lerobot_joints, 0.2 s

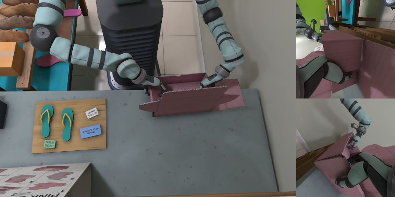R joints 84 40 -88 97 64 -33 15, 518 30 54, 38 4 -92, 15 98 10, 42, tips 13 15 105, 17 72 106, 3 66 105. L joints 27 30 3 91 93 -84 -80, 568 257 33, 71 -6 -71, 9 100 0, 0, tips 14 -33 104, 18 -43 105, 2 -43 105. Torso joints 263. Base. Camera 857 -96 981, -33 10 -94, 18 98 4
{"right_j1.pos": 84.0, "right_j2.pos": 40.1, "right_j3.pos": -87.9, "right_j4.pos": 97.1, "right_j5.pos": 64.2, "right_j6.pos": -33.5, "right_j7.pos": 14.9, "right_grip.pos": 52, "right_thumb_x.pos": 13.2, "right_thumb_y.pos": 15.1, "right_thumb_z.pos": 104.6, "right_index_x.pos": 17.4, "right_index_y.pos": 72.3, "right_index_z.pos": 105.9, "right_middle_x.pos": 3.4, "right_middle_y.pos": 66.4, "right_middle_z.pos": 104.8, "left_j1.pos": 26.6, "left_j2.pos": 29.7, "left_j3.pos": 2.8, "left_j4.pos": 91.0, "left_j5.pos": 92.9, "left_j6.pos": -83.9, "left_j7.pos": -79.6, "left_grip.pos": 0, "left_thumb_x.pos": 13.6, "left_thumb_y.pos": -33.4, "left_thumb_z.pos": 103.9, "left_index_x.pos": 18.5, "left_index_y.pos": -43.0, "left_index_z.pos": 105.3, "left_middle_x.pos": 2.3, "left_middle_y.pos": -43.3, "left_middle_z.pos": 104.7, "t1.pos": 262.8, "forward.pos": 0.0, "left.pos": 0.0, "turn_left.pos": 0.0}

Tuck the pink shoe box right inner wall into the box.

{"right_j1.pos": 88.4, "right_j2.pos": 38.3, "right_j3.pos": -93.3, "right_j4.pos": 92.1, "right_j5.pos": 78.6, "right_j6.pos": -32.2, "right_j7.pos": 6.1, "right_grip.pos": 45, "right_thumb_x.pos": 13.2, "right_thumb_y.pos": 19.1, "right_thumb_z.pos": 103.6, "right_index_x.pos": 17.4, "right_index_y.pos": 69.3, "right_index_z.pos": 105.9, "right_middle_x.pos": 3.4, "right_middle_y.pos": 62.4, "right_middle_z.pos": 104.8, "left_j1.pos": 26.4, "left_j2.pos": 29.3, "left_j3.pos": 3.1, "left_j4.pos": 90.7, "left_j5.pos": 92.9, "left_j6.pos": -83.5, "left_j7.pos": -80.8, "left_grip.pos": 0, "left_thumb_x.pos": 16.8, "left_thumb_y.pos": -59.3, "left_thumb_z.pos": 90.9, "left_index_x.pos": 15.5, "left_index_y.pos": -25.0, "left_index_z.pos": 95.7, "left_middle_x.pos": 3.2, "left_middle_y.pos": -38.2, "left_middle_z.pos": 101.8, "t1.pos": 262.5, "forward.pos": 0.0, "left.pos": 0.0, "turn_left.pos": 0.0}
